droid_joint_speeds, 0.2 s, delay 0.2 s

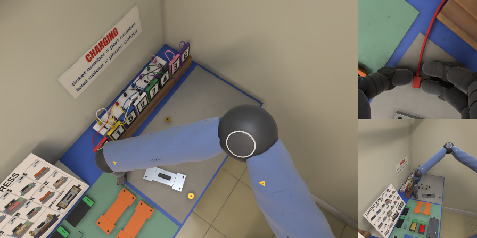R joints -32 122 -8 90 -44 29 -147, 620 -808 825, 2 6 -100, -25 -97 -6, 12, tips 0 -18 158, 15 16 160, -15 17 160. Torso joints 595. Base. Camera 427 -610 1880, -8 -35 -94, -98 19 1

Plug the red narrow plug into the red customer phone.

[0.00, 0.00, 0.00, 0.00, 0.00, 0.00, 0.00, 1.00, 0.000, 0.007, 0.000, 0.000, -0.015, 0.000, 0.000, -0.013, 0.000, 0.000, 0.000, 0.000, 0.00]
